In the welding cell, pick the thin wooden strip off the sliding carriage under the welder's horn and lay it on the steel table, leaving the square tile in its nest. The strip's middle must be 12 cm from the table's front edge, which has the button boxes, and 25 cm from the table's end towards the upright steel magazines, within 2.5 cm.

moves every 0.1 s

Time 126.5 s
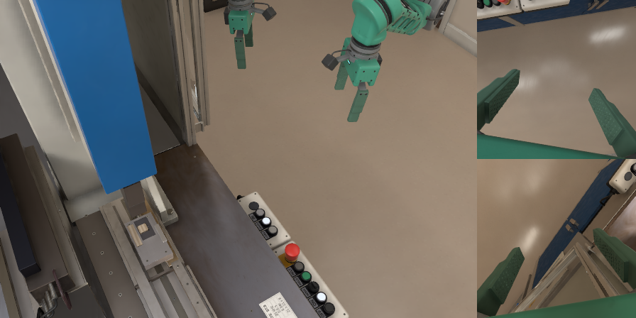C551 R504700508509599490481492402104e543670590 L563690449493600498487501599104e621667518

hold
B501502500
B503508500
B507517500
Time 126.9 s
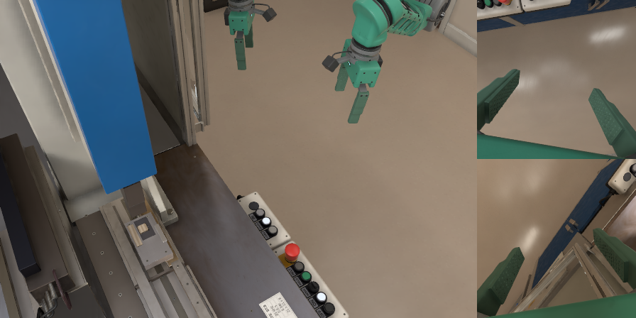C551 R504700506509599491481492402104e543670589 L564691447493600498487501599104e621667517

B510525500
B513533500
B516540500
B519547500
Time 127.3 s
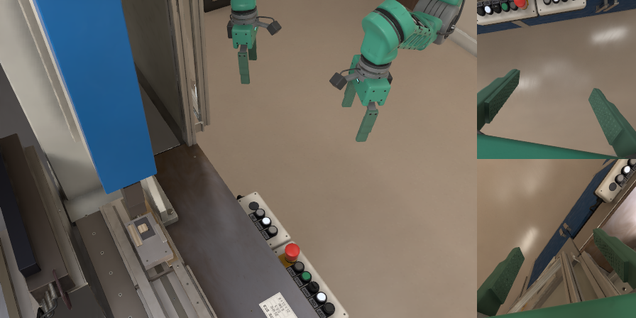C551 R507700489509599490481492402104e545670574 L566690431493600498487501599104e623667503

B521552500
B523557501
B524561501
B525563500
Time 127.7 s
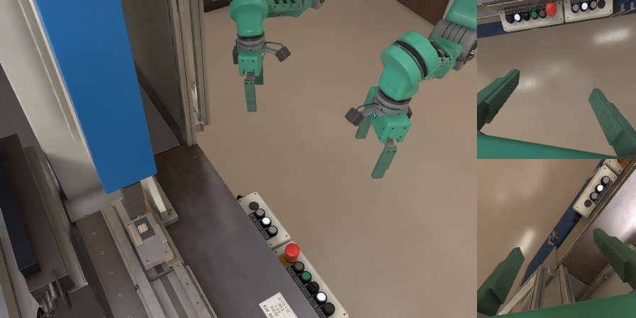C551 R511700462509599490482492402104e549670548 L570690404493600498487501599104e627667477

B525564500
B525564500
B526564500
B525563500
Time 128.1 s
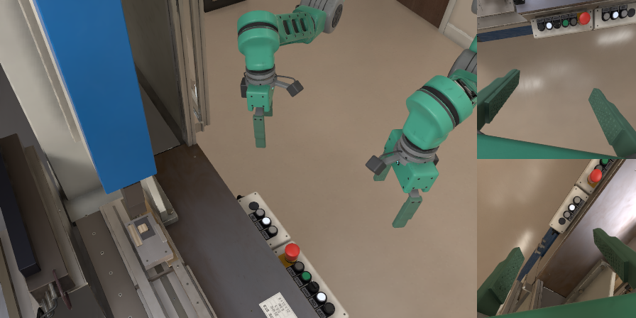C551 R515700432509599490482492402104e553670519 L575690374493600498487501599104e631667447

B524560500
B522556500
B520551501
B518546501
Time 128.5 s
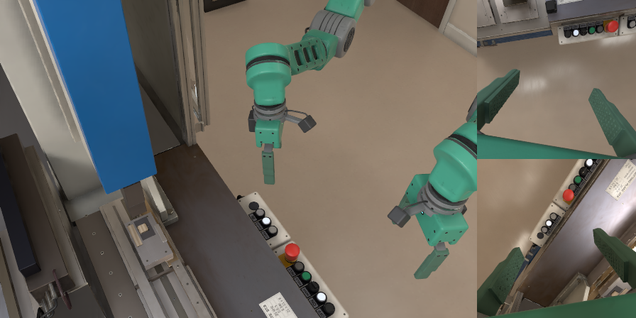C551 R519700407509599491482492402104e557670492 L579690349493600498487501599104e635667421

B516539500
B513532500
B510524500
B506516500
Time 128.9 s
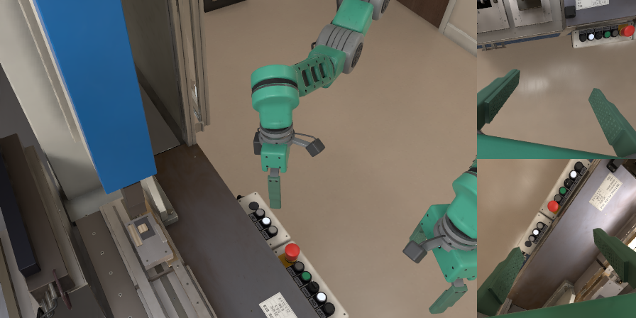C551 R521700393509599491482492402104e560670477 L581690335493600498487501599104e638667405

B503508500
hold
hold
hold
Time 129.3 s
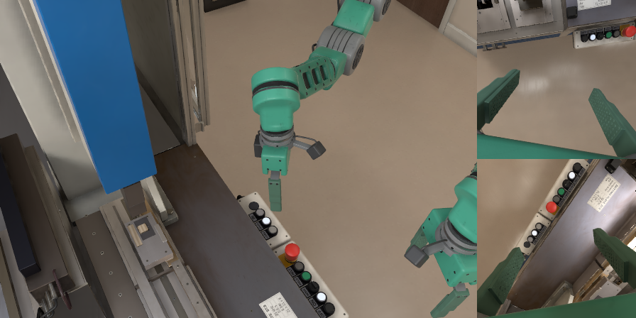C551 R521700392509599491482492402104e560670475 L581690334493600498487501599104e638667403

hold
R493503498499500504472
R484507497499501508500e502503501
R475512495499499513500e502503501
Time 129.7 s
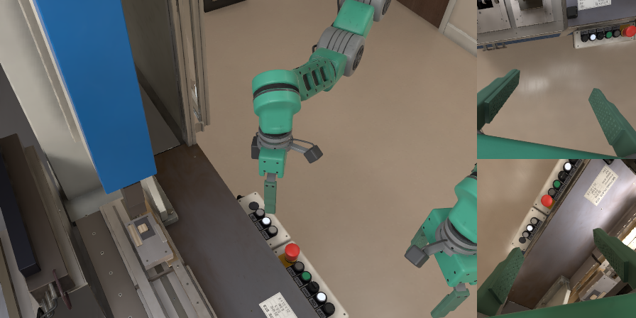C551 R517702391502599490482490402104e560671475 L581690334493600498487501599104e638667403

R468514495499496516500
R464515496499494517500
R463513496500492516500
R462512497500491516500
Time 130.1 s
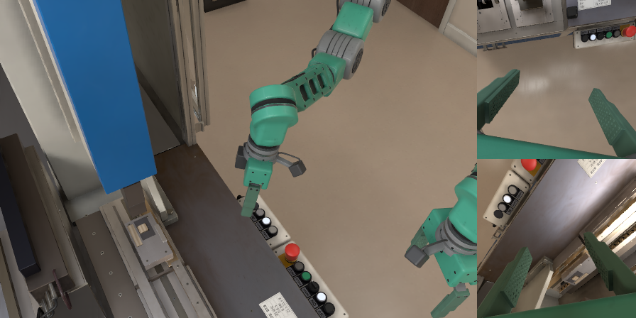C551 R502708389480597488495487401076e560674475 L581690334493600498487501599104e638667403

R462512497499491516500
R463512498499491516500
R463511498499491516500
R463510499499491516500
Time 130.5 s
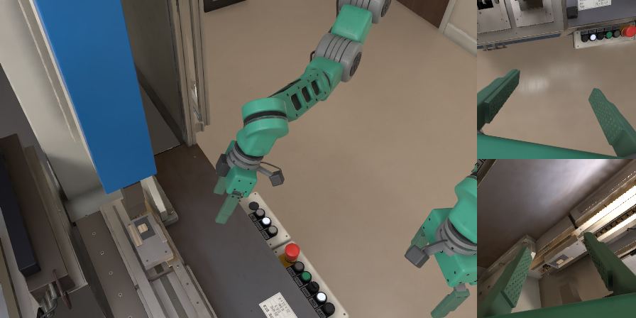C551 R486713388461590483511486402076e560677477 L581690334493600498487501599104e638667403

R463510499499491517500
R464510499498491516500
R464509499498490516500
R463508500498491516500
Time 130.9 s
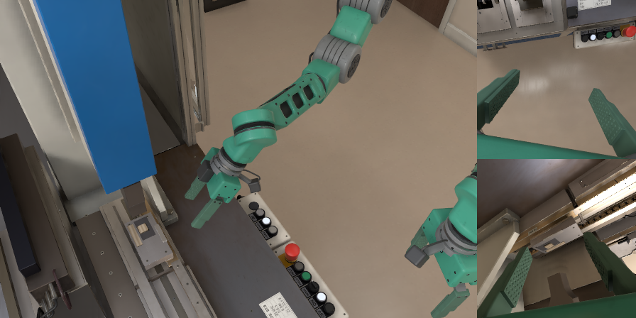C551 R471717388444579475527489404076e560680480 L581690334493600498487501599104e638667403

R464508500498491517500
R466508500498491516500
R467507500499490516500
R468506500499491515500
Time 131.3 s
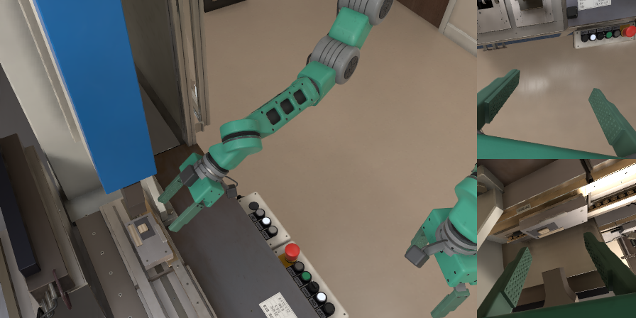C551 R456720388432564465541495409076e560683482 L581690334493600498487501599104e638667403

R472505501499491513500
R478504501499493510500
R484502501500495508500
R492501500
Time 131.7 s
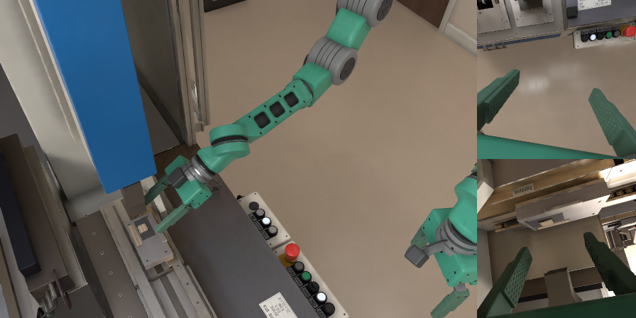C551 R448722388428555459550500413076e559684483 L581690334493600498487501599104e638667403

hold
hold
hold
R497502499
R493504496
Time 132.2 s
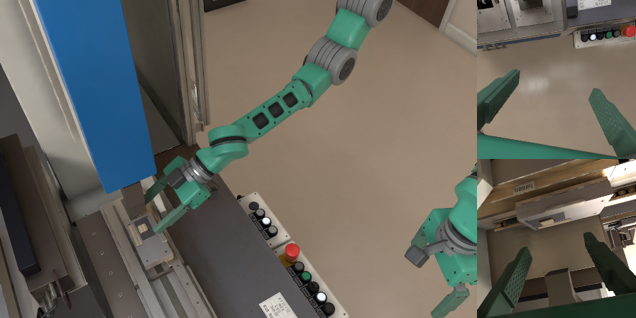C551 R447722388427555458550500413076e558684483 L581690334493600498487501599104e638667403

R487508493
R483511490
R481513489
R482514490
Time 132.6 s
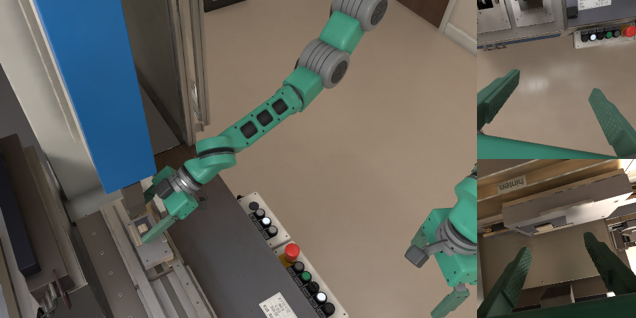C551 R440727383427555458550500413076e553682478 L581690334493600498487501599104e638667403

R487513493
R493511497
R497508499
R499506499
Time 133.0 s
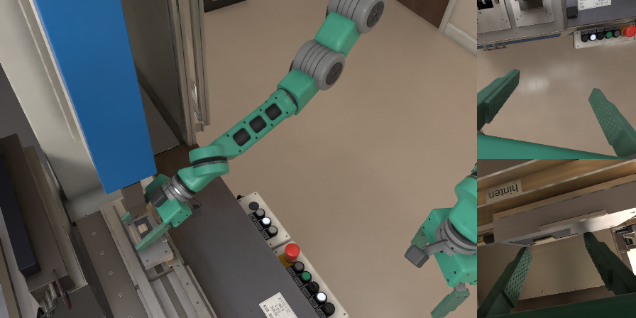C551 R437731382427555458550500413076e549681474 L581690334493600498487501599104e638667403

R499503499
R500503500500500500500
hold
hold
R500503500500500500490
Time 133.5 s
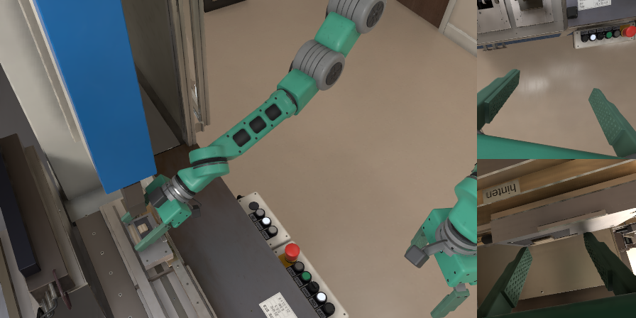C551 R437731382427554458550500413076e549681474 L581690334493600498487501599104e638667403

R500503501500500499490
R500503501500500499490
hold
R502502499500500500483
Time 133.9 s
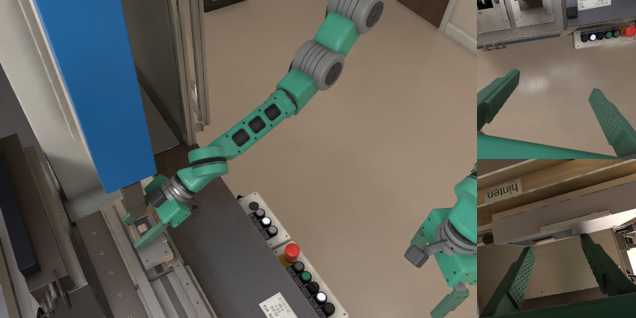C551 R436732382427554458550500413066e549681474 L581690334493600498487501599104e638667403

hold
hold
hold
hold
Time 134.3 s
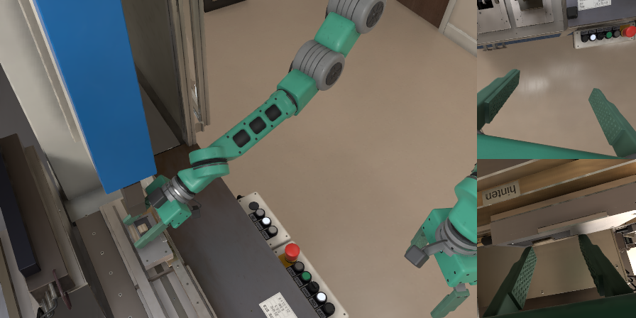C551 R437732382427554458550500413061e549681474 L581690334493600498487501599104e638667403

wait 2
R501499501
R501497501
R501493501
R503489502
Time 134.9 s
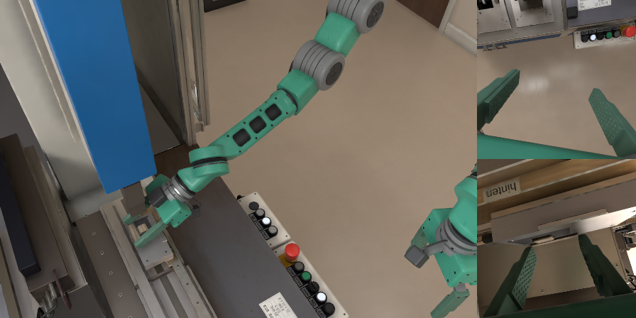C551 R437731382427554458550500413061e549681475 L581690334493600498487501599104e638667403

R507489504
R511490506
R511493506
R507496504
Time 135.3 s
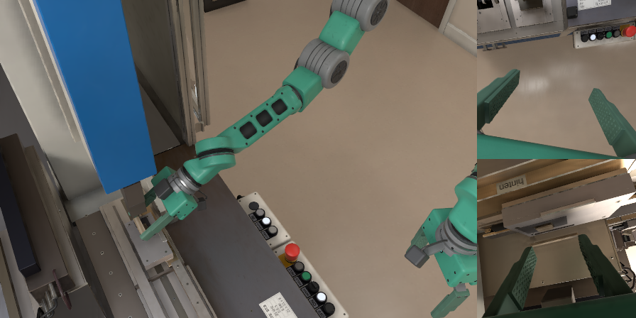C551 R441727384427554458550500413061e553682478 L581690334493600498487501599104e638667403

R503498501
hold
R500500500
hold
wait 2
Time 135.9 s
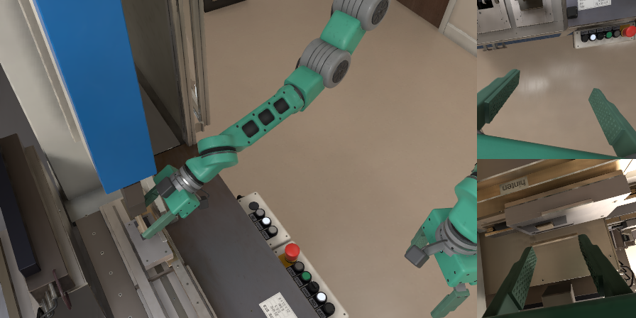C551 R442726384427554458550500413061e553682479 L581690334493600498487501599104e638667403

R504500499
R510499499
R520499498500500499500
R529500496501500499500
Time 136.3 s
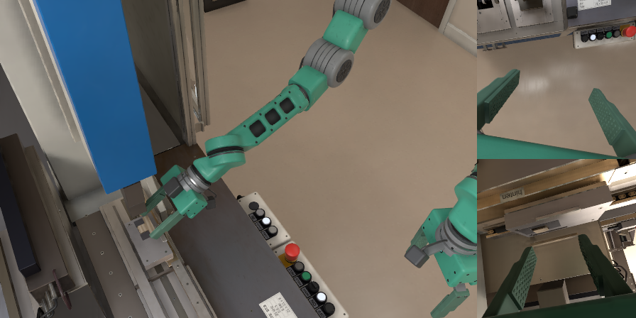C551 R448726384427555458550500413061e556683480 L581690334493600498487501599104e638667403

R539502494501500498500
R546504492501500498500
R549508490501500498500
R549515487502500498500
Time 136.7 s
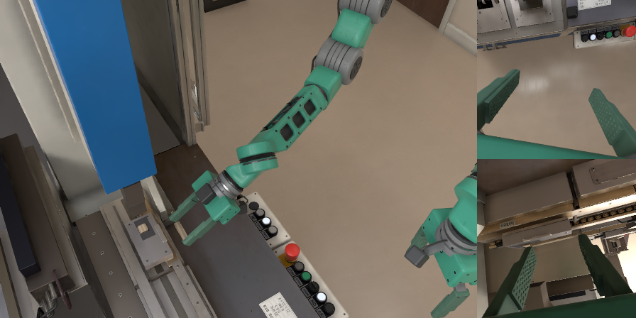C551 R467728380429557459550500413061e564685484 L581690334493600498487501599104e638667403

R547521485502500498500
R544526484501500498500
R540531484501500497500
R535533484
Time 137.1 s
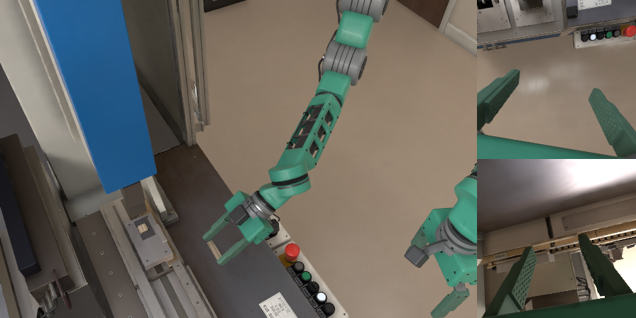C551 R483738375430560461549500413061e567687484 L581690334493600498487501599104e638667403

R526535488501499498500
R517534493
R508527496
R504519498
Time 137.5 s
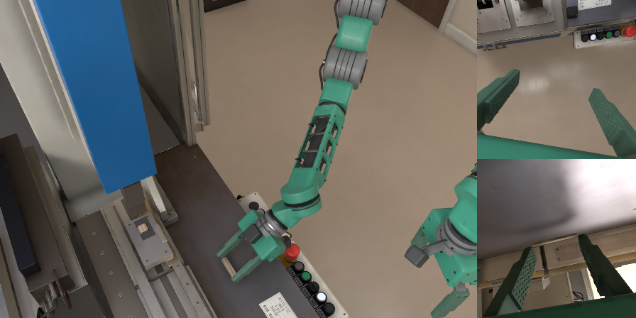C551 R492752371432561461550500413061e567687481 L581690334493600498487501599104e638667403

R501513500
R500509501
R500505500
hold
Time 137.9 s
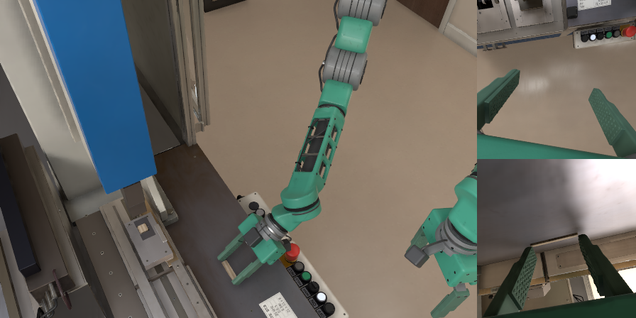C551 R492755371432561461550500413061e567688480 L581690334493600498487501599104e638667403

hold
hold
R500502500500500499515
hold
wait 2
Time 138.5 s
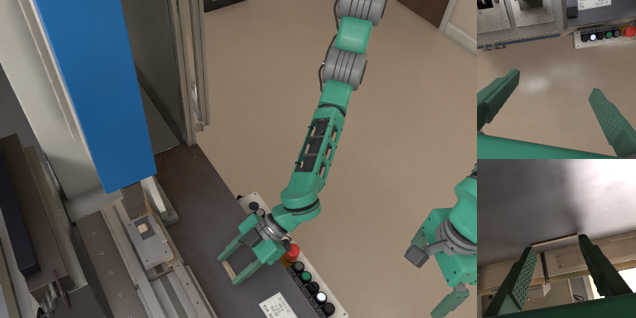C551 R492755371432561461550500413061e567687480 L581690334493600498487501599104e638667403

R501502501500500500500
R500500500
hold
hold
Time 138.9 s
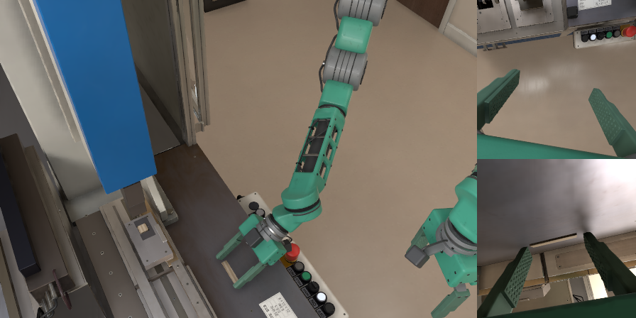C551 R492755371432561461550500413075e567688480 L581690334493600498487501599104e638667403

R499498501
R500493501
R503484502
R507474503
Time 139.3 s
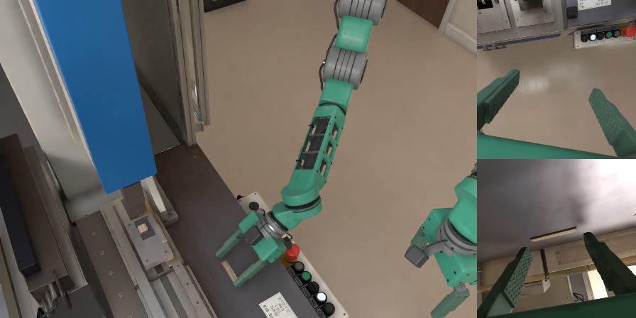C551 R492752371432561461550500413076e568688482 L581690334493600498487501599104e638667403

R513467507
R521461511
R525463514
R523468514
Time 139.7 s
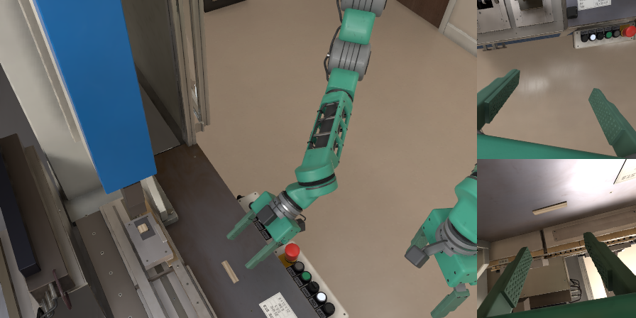C551 R500737376432562460550500413076e572687490 L581690334493600498487501599104e638667403

R517476510
R512484506
R506492504
R502497502
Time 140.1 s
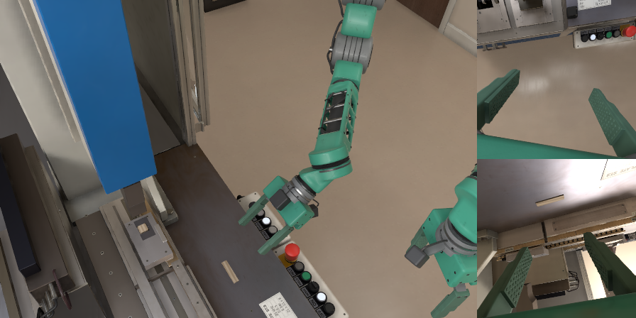C551 R506730379432561460550500413076e574687495 L581690334493600498487501599104e638667403

hold
hold
hold
hold
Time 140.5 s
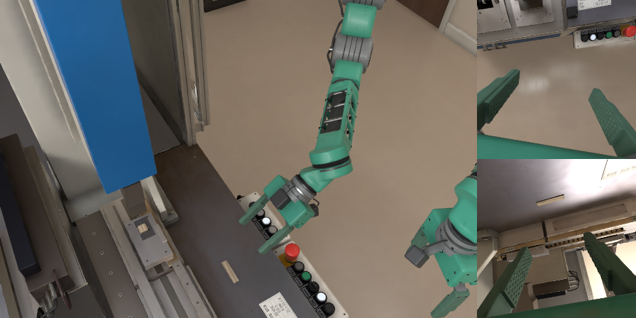C551 R506729379432561461550500413076e574687495 L581690334493600498487501599104e638667403

hold
hold
hold
hold
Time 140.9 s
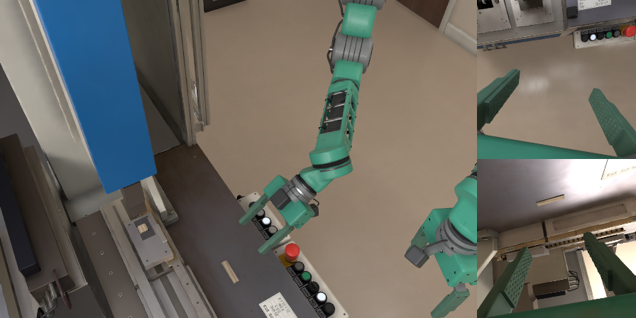C551 R506729379432561461550500413076e574687495 L581690334493600498487501599104e638667403

done
